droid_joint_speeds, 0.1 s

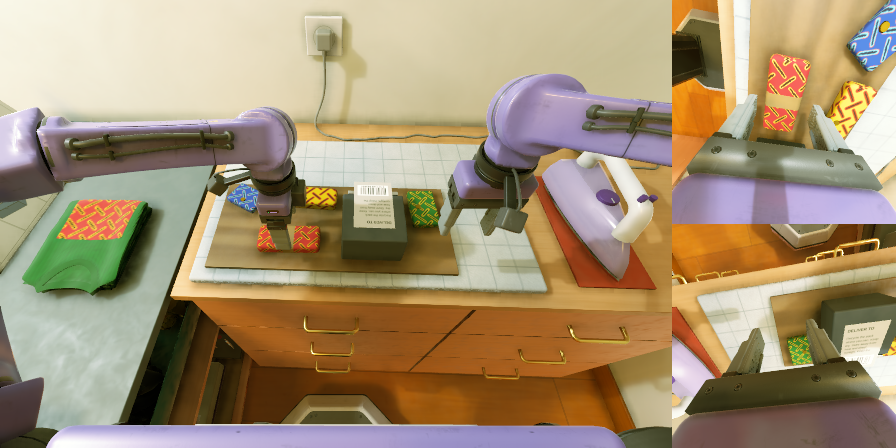R joints 145 53 45 123 -35 -93 82, 409 -212 160, 0 0 -100, 0 100 0, 60. L joints 112 35 69 108 -48 -92 5, 457 97 89, 0 0 -100, 100 -2 0, 72. Torso joints 707. Base. Head 0 55. Camera 122 0 572, 57 0 -82, 0 -100 0

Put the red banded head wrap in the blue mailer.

[-0.01, 0.00, 0.00, -0.01, 0.00, 0.00, -0.01, 0.36, -0.17, -0.05, -0.10, 0.04, -0.29, 0.23, 0.01, 0.23, 0.000, 0.000, 0.000, 0.00, 0.00, 0.00]
